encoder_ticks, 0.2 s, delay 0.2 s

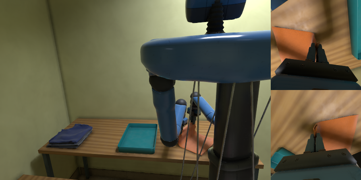R joints -2 14 98 3 -109 -119, 525 -186 112, 5 5 -100, -84 -54 -8, 8. L joints -37 10 104 -4 -111 -22, 420 -21 109, 7 3 -100, 84 53 8, 11. Torso joints 706. Base. Camera -632 461 746, 95 -16 -25, -18 -98 -7
2021,2210,3166,2083,806,691,8,1628,2161,3226,2001,783,1794,11,706,0,0,2048

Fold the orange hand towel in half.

2047,2171,3241,2105,795,680,5,1582,2149,3261,1967,765,1825,6,706,0,0,2048
